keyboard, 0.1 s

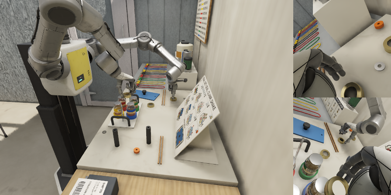R -122 391 814, 0 100 -2, 81 1 59, 43, tips 13 19 134, 26 79 135, 6 79 135, -11 46 60. L 194 540 1084, 0 100 0, -14 0 -99, 69, tips 12 -8 134, 26 -93 135, 7 -94 135, -11 -43 71. Base. Camera 583, -1 46 89, 100 2 0

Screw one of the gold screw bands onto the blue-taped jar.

R> d3 f6 w6 q9 x15
